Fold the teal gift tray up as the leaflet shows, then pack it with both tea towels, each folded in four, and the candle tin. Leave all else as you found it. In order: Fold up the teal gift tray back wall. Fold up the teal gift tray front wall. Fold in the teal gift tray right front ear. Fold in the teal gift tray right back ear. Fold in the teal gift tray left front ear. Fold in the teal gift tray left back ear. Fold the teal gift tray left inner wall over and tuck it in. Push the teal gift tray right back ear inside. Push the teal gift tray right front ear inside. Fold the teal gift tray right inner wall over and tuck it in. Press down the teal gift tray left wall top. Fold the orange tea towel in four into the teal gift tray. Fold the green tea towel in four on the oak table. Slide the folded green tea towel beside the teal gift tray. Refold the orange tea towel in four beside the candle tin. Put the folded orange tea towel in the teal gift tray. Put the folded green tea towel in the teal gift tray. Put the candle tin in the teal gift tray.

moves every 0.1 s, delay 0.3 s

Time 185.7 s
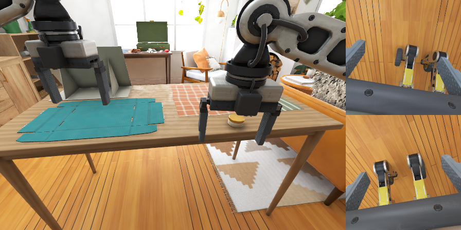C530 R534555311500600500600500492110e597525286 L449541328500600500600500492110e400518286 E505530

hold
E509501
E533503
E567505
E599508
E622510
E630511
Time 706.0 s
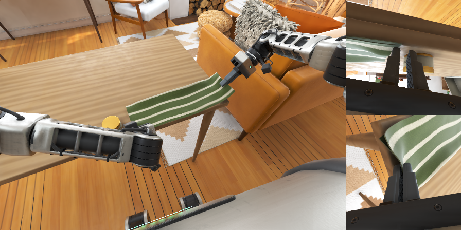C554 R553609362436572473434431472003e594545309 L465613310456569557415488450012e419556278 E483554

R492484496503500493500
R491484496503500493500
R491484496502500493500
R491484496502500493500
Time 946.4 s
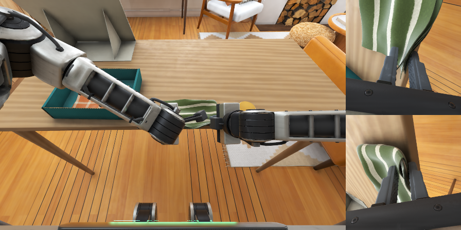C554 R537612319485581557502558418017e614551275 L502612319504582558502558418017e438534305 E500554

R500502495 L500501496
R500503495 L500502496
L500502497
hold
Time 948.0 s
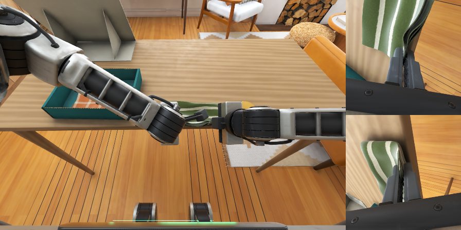C554 R538609318485583554502555416004e615549275 L501609318504584555502555416004e437532305 E500554

R500481509495500499500e498485508 L499480509495500500500
R500481510494500499500e497484509 L499480509494500500500
R500482510494500500500e497486507 L500481509494500500500
R500482509494500500500 L500481509494500500500
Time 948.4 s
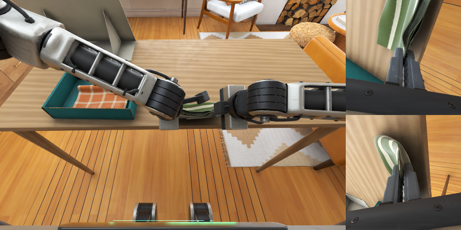C554 R538600322485586548502549413004e615544277 L501600321504587549502549413004e434525305 E500554

R500481508494500500500 L499481508494499500500
R500480507493500500500 L499480508493500500500
R500480508493500500500 L500481508493500500500
R500480508493500499500 L500481508494500500500
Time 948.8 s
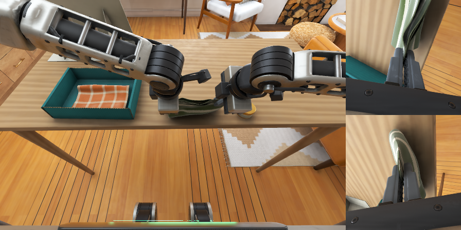C554 R537592326485590540503541409004e614537280 L501591325504591541502541409004e431519304 E500554

R500480508494500499500 L500480508494500500500e499490498
R499480506495500500500 L500480507494500500500e499490498
R500479505495500500500 L500480506495500500500e500491498
R500479505495500500500 L499480505495500500500
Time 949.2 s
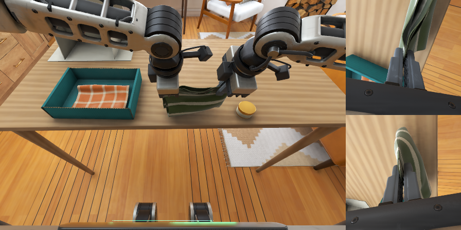C554 R537583329485594531503531405004e612533283 L501583329504595532502531405004e429515303 E500554

R500479505495500500500 L499479505495500500500
R500479505495500499500 L500479505495500500500
R500480505495500499500 L501480505496500500500
R500484504496500500500 L500484504497500500500
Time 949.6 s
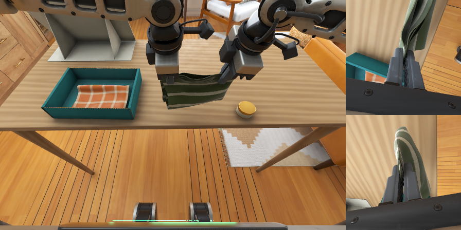C554 R537574331485596524503524403004e610529285 L501574331505597524502524403004e429512302 E500554

R500488503497500500500 L500488502497500500500
R500493502 L500494501
hold
hold
